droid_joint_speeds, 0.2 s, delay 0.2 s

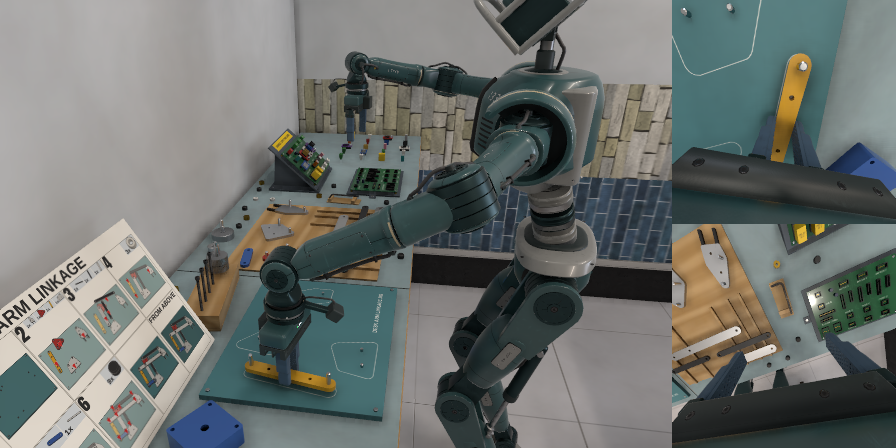R joints 88 43 -75 80 -94 103 -143, 537 -265 241, 0 0 -100, 0 -100 0, 110. L joints 90 80 -118 73 -81 63 -8, 387 591 36, 1 0 -100, 0 100 0, 23. Torso joints 430. Base. Camera 59 1230 652, 31 -85 -42, -94 -34 -1

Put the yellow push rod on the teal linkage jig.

[0.00, 0.00, 0.00, -0.01, 0.00, 0.00, 0.00, 0.00, -0.06, -0.05, -0.01, -0.06, 0.04, -0.06, -0.02, 0.86, 0.000, 0.000, 0.000, 0.00]
